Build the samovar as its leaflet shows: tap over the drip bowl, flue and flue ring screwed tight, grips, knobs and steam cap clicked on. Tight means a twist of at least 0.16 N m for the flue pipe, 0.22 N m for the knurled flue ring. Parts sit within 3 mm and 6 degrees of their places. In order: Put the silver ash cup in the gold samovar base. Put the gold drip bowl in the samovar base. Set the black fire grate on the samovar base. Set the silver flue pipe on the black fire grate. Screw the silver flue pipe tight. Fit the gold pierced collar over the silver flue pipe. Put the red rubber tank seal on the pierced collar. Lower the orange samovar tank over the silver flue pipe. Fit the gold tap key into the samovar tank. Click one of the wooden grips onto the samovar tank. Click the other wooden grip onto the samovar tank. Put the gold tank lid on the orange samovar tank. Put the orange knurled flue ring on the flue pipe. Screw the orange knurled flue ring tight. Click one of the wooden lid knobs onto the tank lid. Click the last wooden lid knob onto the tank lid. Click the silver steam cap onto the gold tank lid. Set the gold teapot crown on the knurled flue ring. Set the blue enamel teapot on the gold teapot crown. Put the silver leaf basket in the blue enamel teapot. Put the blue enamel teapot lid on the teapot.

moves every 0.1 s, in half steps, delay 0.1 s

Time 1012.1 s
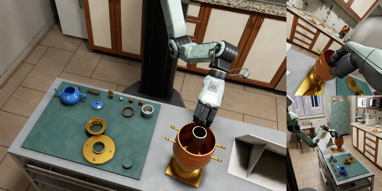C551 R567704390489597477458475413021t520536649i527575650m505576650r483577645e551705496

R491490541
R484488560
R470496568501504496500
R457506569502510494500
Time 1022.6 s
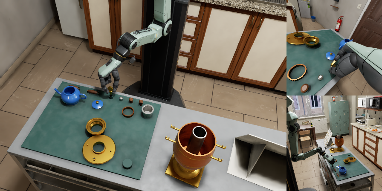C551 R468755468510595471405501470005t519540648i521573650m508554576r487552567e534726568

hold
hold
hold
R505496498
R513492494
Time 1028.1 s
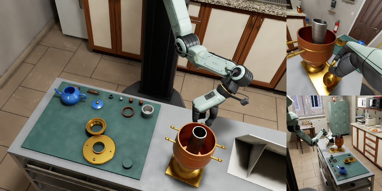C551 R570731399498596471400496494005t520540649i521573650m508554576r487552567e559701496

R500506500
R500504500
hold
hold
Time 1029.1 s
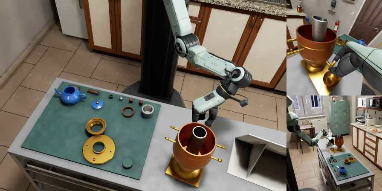C551 R570733400498596471400496494006t520539649i521573650m508554576r487552567e559702496

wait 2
Rt501506498i501493498
Rt499500500i500499500
Rt500499500i500501500
hold
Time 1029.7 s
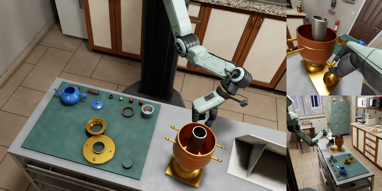C551 R570733400498596471400496494007t519538649i521573651m508554576r487552567e559702496

Rt501500500i500501500
Rt501499500i500501500
Rt500495500i499505500m500500501r500500501
Rt500492499i499508499m500501504r500498506
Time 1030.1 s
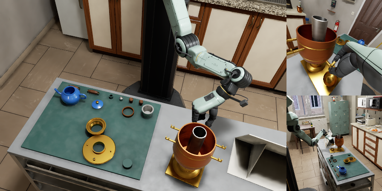C551 R570733400498596471400496494009t520537649i521575651m508554576r487552567e559702496

Rt500491499i499509499m500498508r500497508
Rt500494500m500498510r500497508
Rr500499506
Rm500500503r500500504
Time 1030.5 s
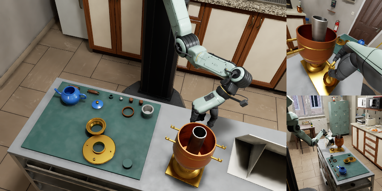C551 R570733400498596471400496494022t520528648i520584650m508553584r487548575e559702496

Rm499500503
hold
Rr500500501
Rm500500501
hold
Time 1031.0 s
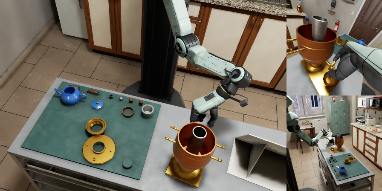C551 R570733400498596471400496494023t519527649i520585650m508552589r487548580e559702496

R500500504
R500500511
R496498522
R491498531
R482500542500498500500
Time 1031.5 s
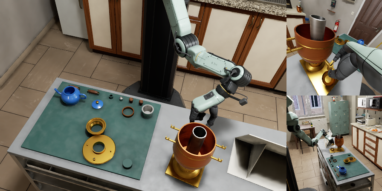C551 R569732403498596471400496494023t519527649i520585650m508552589r487548580e558705500

R469506554498496499500
R451510556497492497500
R435510552497490497500
R428512548497490497500
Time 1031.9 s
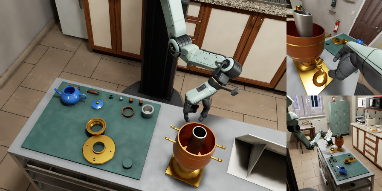C551 R561734414501595469401498489023t519527649i520585650m508552589r487548580e549715513

R428514548497488497500
R430516548497488497500t500496500i500504500
R431516547497490497500t500493500i500507500
R429516541500494500500t500490500i499510500
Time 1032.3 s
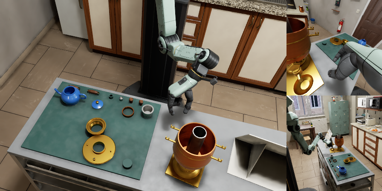C551 R546737425507594467402501480026t519525649i520588650m508552589r487548580e537723528

R429514540504500501500t500489500i499511500
R428512537506502502500t500488500i500511500
R423508533506502502500t500488500i500511500
R422506530506504502500t500492500i500507500
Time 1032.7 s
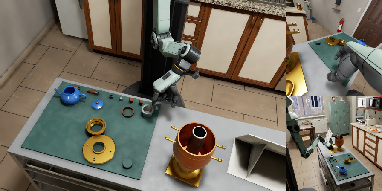C551 R529740434507595470402501479047t519511649i519601650m508552589r487548580e530726538

R423506533507504503500
R425510534507504503500
R426512532506504502500
R427512534507504503500
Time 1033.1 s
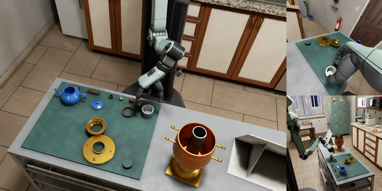C551 R514741441506596474402501481055t519506649i519606650m508552589r487548580e527726543

R426512536507504503500
R426512538506504502500
R427508541506502502500
R425506540507504503500
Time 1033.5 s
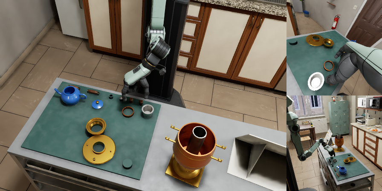C551 R496744450505598479401502483055t519505649i519606650m508552589r487548580e525727551

R424508537507506503500
R425510536507512503500
R427510534509518504500
R428510533510520502500
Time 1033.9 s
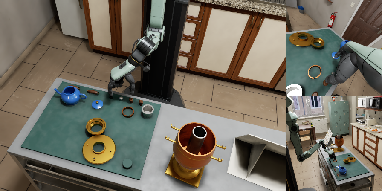C551 R479746459503599485401502490055t519505649i519606650m508552589r487548580e525727551

R427510530510522502500
R425510529510524502500
R424510531510524502500
R426512532512522502500
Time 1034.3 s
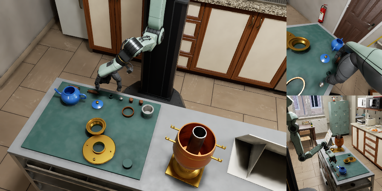C551 R464748465502600491400502504055t519505649i519606650m508552589r487548580e523727548

R431516530513522501500
R441524525510520502500
R453532516510518502500
R467536509509512504500
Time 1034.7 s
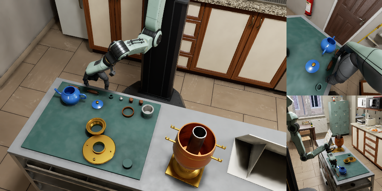C551 R448753473501600500402501522055t519505649i519606650m508552589r487548580e517726541

R481536506507506503500
R490534505
R497526503
R501518503
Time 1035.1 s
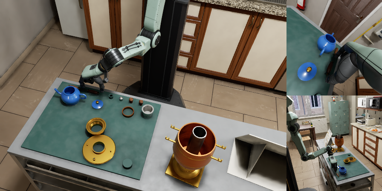C551 R444761474501600504404500526055t519505649i519606650m508552589r487548580e517726541

R502512501
hold
hold
R500500500
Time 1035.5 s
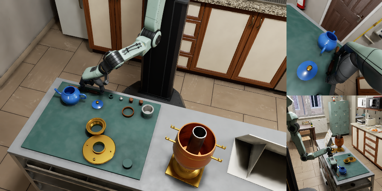C551 R444763474500600504403499526055t519505649i519606650m508552589r487548580e517726542

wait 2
R500502500t500503500i500497500
R501504498t500502500
R501504498t501507500i501493500m500500498r500500498
R501504498t500501500i500499500m500500501r499500500
R501506498t500503500i500497500m500500501r500500499
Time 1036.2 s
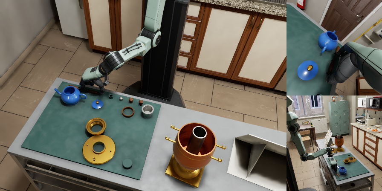C551 R444764474500600504403499526048t520510649i520601650m508552588r487548579e518726542

R501506498t500499500i500502500r500500501
hold
R500502500i500502500
hold
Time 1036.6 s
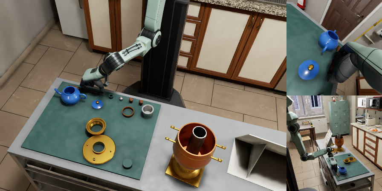C551 R444765474500600504403499526049t520510649i520602650m508552590r486548579e518726542

hold
hold
Rt500503500i500496500
Rt500505500i500495500
Ri500495500
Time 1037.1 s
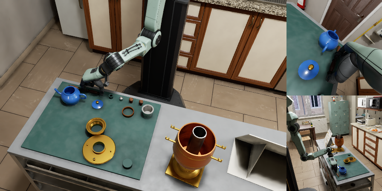C551 R444765474500600504403499526047t520511649i520601650m508552590r486548580e518726542

Rt500504500i500495500
Rt500504500i500495500
Rt500499500i500499500
Rt500504500i500496500m500500499r500500499
Rt500509499i501492499m500500496r500500497
Rt500512499i501489499r500500496
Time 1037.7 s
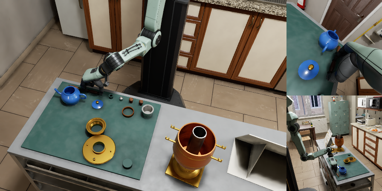C551 R444765474500600504403499526041t520514649i519596650m508552589r486548579e518726542

Rm500500496
Rt501513499i501488499m500500496r500500497
Rm500500496r500500497
Rm500500496r500500497
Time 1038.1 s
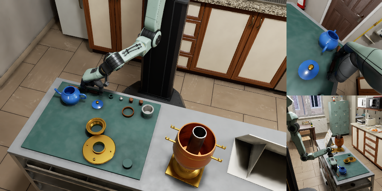C551 R444765474500600504403499526040t519515649i520595650m508552583r486548575e518726542

Rm500500496r500501497
Rm500500496r500501497
R500498500
R500496500m500501497r500501497
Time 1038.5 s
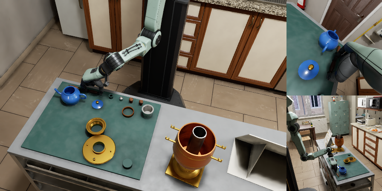C551 R444765474500600504403499526040t520516649i520595650m508552578r486549570e518726542

R500492500
R500490500
R500488500m500501499r500502499
R500486500
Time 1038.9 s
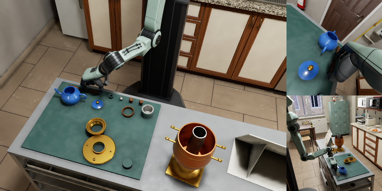C551 R444763474500600504403499526040t520516649i520595650m508554576r486551568e517726541

R500486500
R500488500
R501488498
R503486499
